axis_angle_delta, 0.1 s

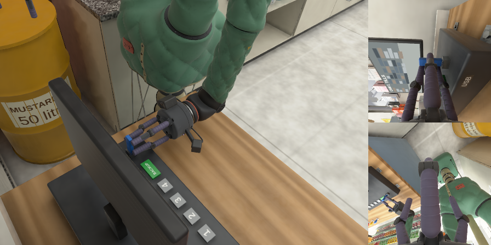R 493 48 280, 0 0 -100, 0 -100 0, 102. L 448 426 96, 100 0 0, 0 -50 -87, 28. Camera 640 798 633, -45 -49 -75, -77 64 4

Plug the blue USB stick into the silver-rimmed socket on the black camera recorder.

right position: 0.0 0.0 0.0; rotation: 0.68 -0.73 0.03 0.1
left position: 0.0 0.0 0.0; rotation: 0.39 0.90 0.17 0.3; gripper: 4.8
